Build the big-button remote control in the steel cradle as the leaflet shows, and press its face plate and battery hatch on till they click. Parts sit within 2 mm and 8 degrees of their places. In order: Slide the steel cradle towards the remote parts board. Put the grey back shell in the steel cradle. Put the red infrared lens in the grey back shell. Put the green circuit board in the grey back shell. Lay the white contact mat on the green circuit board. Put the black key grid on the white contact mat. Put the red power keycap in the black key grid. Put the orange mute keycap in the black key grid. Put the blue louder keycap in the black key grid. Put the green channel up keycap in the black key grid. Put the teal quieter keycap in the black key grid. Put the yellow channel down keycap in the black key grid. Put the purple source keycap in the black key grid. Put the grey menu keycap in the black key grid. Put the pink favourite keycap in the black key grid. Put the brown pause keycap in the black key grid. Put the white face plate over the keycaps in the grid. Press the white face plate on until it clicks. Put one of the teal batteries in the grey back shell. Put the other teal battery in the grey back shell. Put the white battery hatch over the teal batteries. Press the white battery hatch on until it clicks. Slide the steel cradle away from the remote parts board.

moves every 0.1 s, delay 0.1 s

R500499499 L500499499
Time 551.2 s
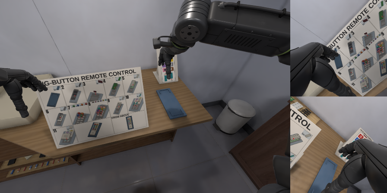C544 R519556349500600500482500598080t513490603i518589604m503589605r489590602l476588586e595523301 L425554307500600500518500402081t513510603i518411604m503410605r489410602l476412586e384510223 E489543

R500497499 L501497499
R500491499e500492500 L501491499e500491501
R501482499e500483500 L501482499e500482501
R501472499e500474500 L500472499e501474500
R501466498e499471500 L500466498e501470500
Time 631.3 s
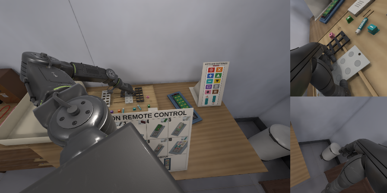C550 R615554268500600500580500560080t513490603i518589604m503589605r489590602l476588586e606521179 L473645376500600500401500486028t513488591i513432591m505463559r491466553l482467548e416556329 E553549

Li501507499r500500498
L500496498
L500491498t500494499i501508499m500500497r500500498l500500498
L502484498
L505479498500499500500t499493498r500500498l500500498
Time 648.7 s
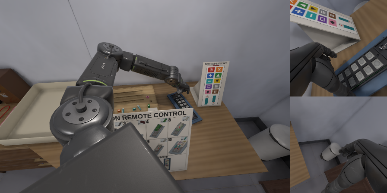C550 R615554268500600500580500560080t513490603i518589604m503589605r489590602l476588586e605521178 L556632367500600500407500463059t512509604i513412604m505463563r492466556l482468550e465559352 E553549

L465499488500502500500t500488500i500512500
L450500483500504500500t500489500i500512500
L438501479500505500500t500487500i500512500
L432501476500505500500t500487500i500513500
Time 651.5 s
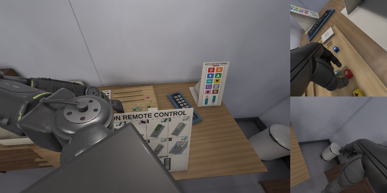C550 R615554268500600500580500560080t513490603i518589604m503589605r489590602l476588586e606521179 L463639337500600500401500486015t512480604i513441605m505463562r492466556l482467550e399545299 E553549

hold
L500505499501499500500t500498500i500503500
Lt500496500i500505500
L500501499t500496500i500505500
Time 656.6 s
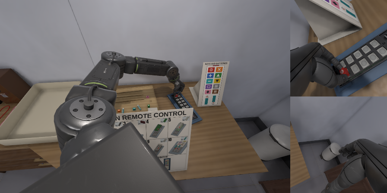C550 R615554268500600500580500560080t513490603i518589604m503589605r489590602l476588586e605521178 L552637374489597480409482462005t513474604i513451605m506462553r491464547l482465542e467567351 E553549

L500504501t501491497i501508497
Lt500497499i500503499
L500501500t500501500i500499500
Lt500503500i500497500m500500501
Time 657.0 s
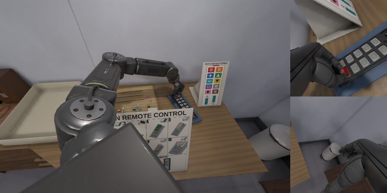C550 R615554268500600500580500560080t513490603i518589604m503589605r489590602l476588586e605521178 L552638374488597481409482462005t513474604i513451605m506462553r491464547l482465542e468568351 E553549

Lt500503500i500496500
Lt500505500i499493500m500501503r500501502l500501502
Lt500504500m500501505r500501504l500501504
Lm500501506r500501504l500501505
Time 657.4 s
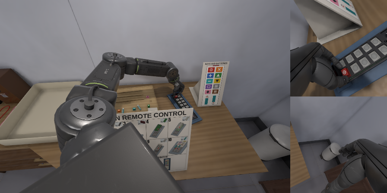C550 R615554268500600500580500560080t513490603i518589604m503589605r489590602l476588586e605521178 L552638374488597481409482462012t513478604i513445605m506463555r491464548l481465543e468568351 E553549

Li500498500m499500505r500501505l501502505
Lm499500504r500501504l501501504
hold
hold
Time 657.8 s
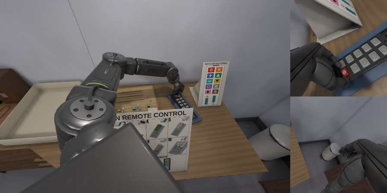C550 R615554268500600500580500560080t513490603i518589604m503589605r489590602l476588586e605521178 L552638374488597481409482462015t513480604i513442605m505463561r492466554l482467549e468568351 E553549

L499489499t500499500i500501500m500500501r500501501
L496481498t500495500i501506499m501500500
L481477494502501499500t500500501i500501500m500500501
L463480488503503498500t500496499i500504499m500500499
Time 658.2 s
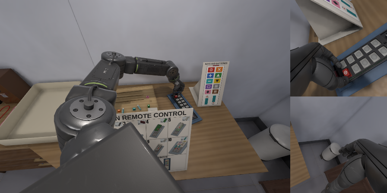C550 R615554268500600500580500560080t513490603i518589604m503589605r489590602l476588586e605521178 L551635374489597481409482462011t513478604i513445605m505463562r492466555l482467550e467567351 E553549

L445488483503504498500t499501500i499498500m500500501
L433494479503505498500
L428499478503505498500i500498501m500500501
L426501477503505498500
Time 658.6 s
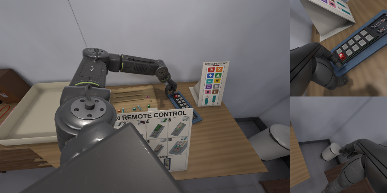C550 R615554268500600500580500560080t513490603i518589604m503589605r489590602l476588586e605521178 L533632369491599486407486465012t512478604i513443605m506464563r492467555l482467550e447561348 E553549

L426502477503505497500
L425502476503506497500
L425502476504506497500
L425502476504506497500e450468463
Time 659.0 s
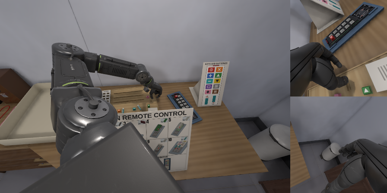C550 R615554268500600500580500560080t513490603i518589604m503589605r489590602l476588586e605521178 L513632363493599490405490470012t512478604i513443606m505464563r492467555l482467550e433555342 E553549

L425502477504505497500
L426502477503505497500
L425503477503505497500
L425503478503505498500
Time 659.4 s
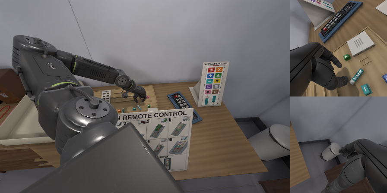C550 R615554268500600500580500560080t513490603i518589604m503589605r489590602l476588586e606521179 L491633357496600495403495475012t512478604i513443606m505464563r492467555l482467550e418545330 E553549

L427503479504504497500e459498440
L432503479503504497500
L446507481502504497500
L462510485501503498500
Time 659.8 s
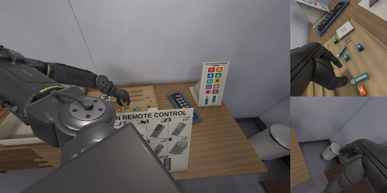C550 R615554268500600500580500560080t513490603i518589604m503589605r489590602l476588586e606521179 L468634351498600499402498479012t512478604i513443606m505464563r492467555l482467550e406541314 E553549

L478509491
hold
hold
L499500499500500500500
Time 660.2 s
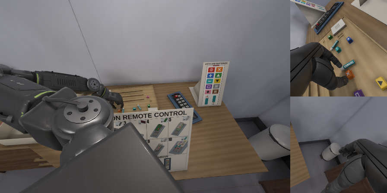C550 R615554268500600500580500560080t513490603i518589604m503589605r489590602l476588586e606521179 L461637349500600500402500481012t512478604i513443606m505464563r492467555l482467550e401545304 E553549

hold
hold
L499506499500503500500
L499512499500506500500
L499516498
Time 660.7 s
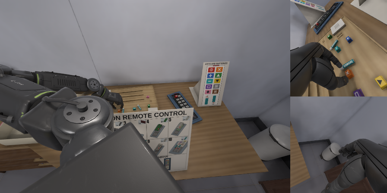C550 R615554268500600500580500560080t513490603i518589604m503589605r489590602l476588586e606521179 L461638349500600500401500484012t512478604i513443606m505464563r492467555l482467550e401547305 E553549

L500516499
hold
Lt500498501i499503500
Lt500496501i500505500
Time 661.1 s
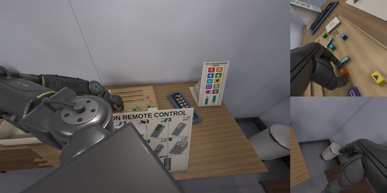C550 R615554268500600500580500560080t513490603i518589604m503589605r489590602l476588586e606521179 L461642349500600500401500486012t512478604i513443606m505464563r492467555l482467550e401550306 E553549

L500501499t500495500i500506500
Lt501494500i501506500
Lt500494500i500505500
Lt501496499i501504499
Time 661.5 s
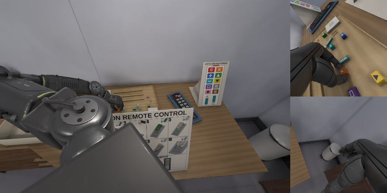C550 R615554268500600500580500560080t513490603i518589604m503589605r489590602l476588586e606521179 L461643349500600500401500486006t512474605i513448606m505464563r492467555l482467550e401550306 E553549

Lt501491497i502509497m500500498r500499499l500500499
Lt501487495i502513495m500500497r500500497l501500498
hold
L499498499t501486496i502513496m500500497r500500498l501500498
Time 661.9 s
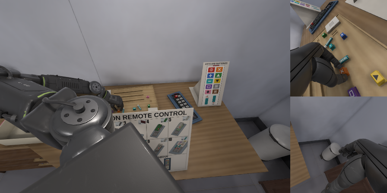C550 R615554268500600500580500560080t513490603i518589604m503589605r489590602l476588586e606521179 L461643349500600500401500486004t513473605i513450606m505463560r492466553l482467548e402550306 E553549

L499490499m500500497r500500498l500500498
L502481499i502513495r500500498
L513474503500499501500m500500497r500500498l500500498
L528471507498498502500
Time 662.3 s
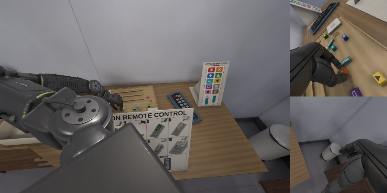C550 R615554268500600500580500560080t513490603i518589604m503589605r489590602l476588586e606521179 L461640349500600500401500486004t512473605i513450606m505463557r492467551l482467546e401549305 E553549

L545477513497496504500m500500497r500500498l500499498
L559486517496495505500
L568494518495495506500
L573498518495494505500m500499498r500499499l500499499
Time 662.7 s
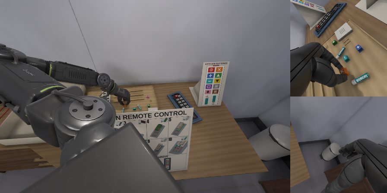C549 R615554268500600500580500560080t513490603i518589604m503589605r489590602l476588586e606521179 L474633353495600497402494483004t512473605i513450605m506463554r492467549l482466544e406542315 E553549

L573499518495494505500
L573498518496494505500
L572498519496494505500
L572498520496493505500t502486496r500499499l500500499
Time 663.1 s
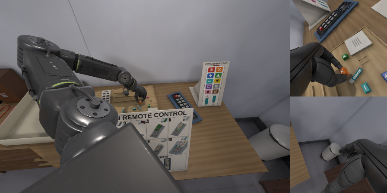C550 R615554268500600500580500560080t513490603i518589604m503589605r489590602l476588586e606521179 L496633358489599490403487478005t512473605i513450605m506462553r492466548l482465544e420545332 E553549

L571498521496493505500
L571497521496493506500
L571497521496494506500e564528529
L571497520495494506500
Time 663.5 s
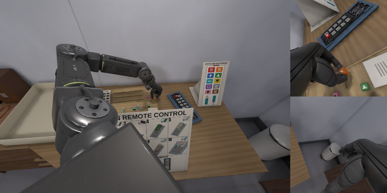C550 R615554268500600500580500560080t513490603i518589604m503589605r489590602l476588586e605521179 L518633365484597484406480472005t512473605i513450605m506462553r492465547l482465543e435556343 E553549

L572497520495494505500
L571497520495494505500
L569497520495494505500
L564498518496495504500
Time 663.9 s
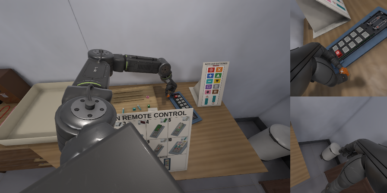C550 R615554268500600500580500560080t513490603i518589604m503589605r489590602l476588586e605521178 L543633372479595475410472468005t512473605i513450605m506462553r492465547l482465543e462566351 E553549

L551501514497496503500
L536505510498497502500
L520505506
L509503503
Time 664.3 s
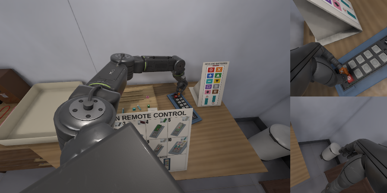C550 R615554268500600500580500560080t513490603i518589604m503589605r489590602l476588586e605521178 L555634375477593471412468466005t512473605i513450605m506462553r492465547l482465543e476569351 E553549

hold
L500499500501500500500
hold
hold
hold
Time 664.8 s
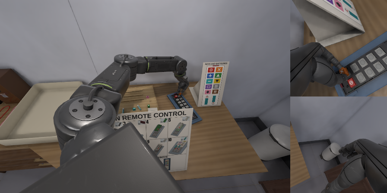C550 R615554268500600500580500560080t513490603i518589604m503589605r489590602l476588586e605521178 L557634376477593472412468465005t512473605i513450605m506462553r492465547l482465543e480569350 E553549

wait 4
L499500499
L500501499499499499500
L500503499498499498500
L501505499497499497500
L500507499
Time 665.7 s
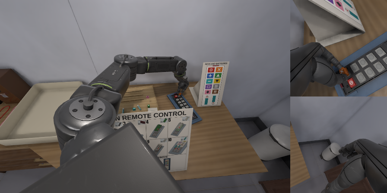C550 R615554268500600500580500560080t513490603i518589604m503589605r489590602l476588586e605521178 L557635376478593470412468465005t512473605i513450605m506462553r492465547l482465543e480570350 E553549

L500509500
L500508500
L500506501t502489497i501509497r500499500
L500503501t501496499i501503499
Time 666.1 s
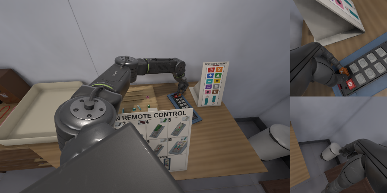C550 R615554268500600500580500560080t513490603i518589604m503589605r489590602l476588586e605521178 L557637376480593469412469465005t512473605i513450605m506462553r492465547l482465543e481571350 E553549

L500501500t500501500i500499500r500501500
Lt500502500i500499500r500501500
Lt499503500i499497500m500500501
Lt500506500i499494500m500501504r500501503l501501503
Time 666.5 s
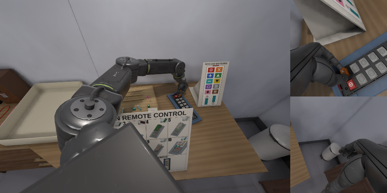C550 R615554268500600500580500560080t513490603i518589604m503589605r489590602l476588586e605521178 L558638377480593469412469465007t512475605i513449606m506462553r492465547l481465543e481572350 E553549

Li499494500m500502506r500501505l501502504
Li500495500m500501506r500501505l500501505
Li500498500m500500505r500500505l500501504
L500498499i500499500m500500502l500500503
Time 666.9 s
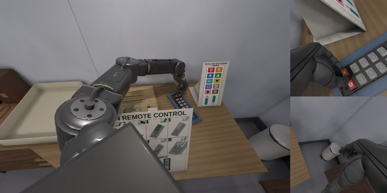C550 R615554268500600500580500560080t513490603i518589604m503589605r489590602l476588586e605521178 L558638377480593469412469465014t512480605i512443605m506464558r492466552l482467546e481572350 E553549

L499490499m500500502e500493502
L496482498501500499500m499500502l500500501
L482479490502501498500
L465482482504503497500l500500501
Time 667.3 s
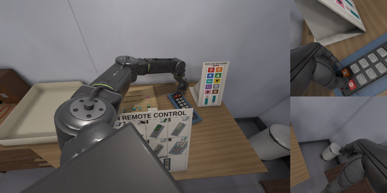C550 R615554268500600500580500560080t513490603i518589604m503589605r489590602l476588586e605521178 L557635376480593469412470465015t512480605i512442605m505464562r492466555l482467549e478569351 E553549

L449489473506505496500
L439495467507506495500
L434498464507506495500
L433501463507506495500
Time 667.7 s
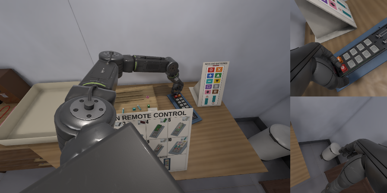C550 R615554268500600500580500560080t513490603i518589604m503589605r489590602l476588586e605521178 L545632371483595476409475467015t512480605i512441605m505464562r492466555l482467550e463566351 E553549

L432501463507506495500
L432502462507507494500
L432502462507507494500
L432502462507507494500
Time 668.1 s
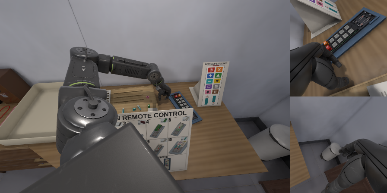C550 R615554268500600500580500560080t513490603i518589604m503589605r489590602l476588586e605521178 L523633359488598486406485471015t512480605i512441605m505464562r492466555l482467550e435557344 E553549

L432502462506507494500e447465465
L433502462506507494500
L435503463506506493500
L439503466506506494500
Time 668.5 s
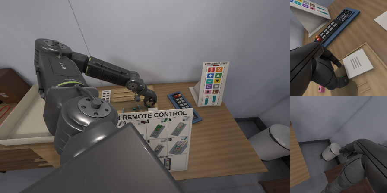C550 R615554268500600500580500560080t513490603i518589604m503589605r489590602l476588586e606521179 L505634350493600493403492476015t512480605i512441605m505464562r492466555l482467550e423548336 E553549

L451506472504504495500
L465509479503504497500
L480509487501502498500
L490506493
